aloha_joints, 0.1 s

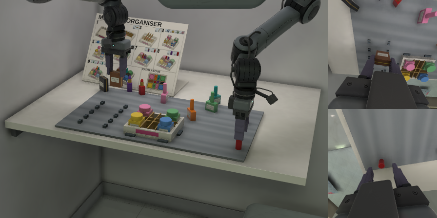R joints 48 29 -132 123 -49 -63 111, 59 -155 69, 0 0 -100, 89 -45 0, 56. L joints 53 43 -78 99 -80 -28 108, 409 217 154, 0 0 -100, -54 -84 0, 43. Torso joints 584. Base. Camera -1319 312 767, 90 -14 -40, -14 -99 3
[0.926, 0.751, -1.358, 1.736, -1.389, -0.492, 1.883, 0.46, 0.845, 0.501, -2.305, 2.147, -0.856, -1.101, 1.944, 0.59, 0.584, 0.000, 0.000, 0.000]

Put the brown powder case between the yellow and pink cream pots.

[0.974, 0.760, -1.487, 1.860, -1.360, -0.497, 2.040, 0.35, 0.845, 0.501, -2.306, 2.146, -0.853, -1.100, 1.942, 0.59, 0.585, 0.000, 0.000, 0.000]
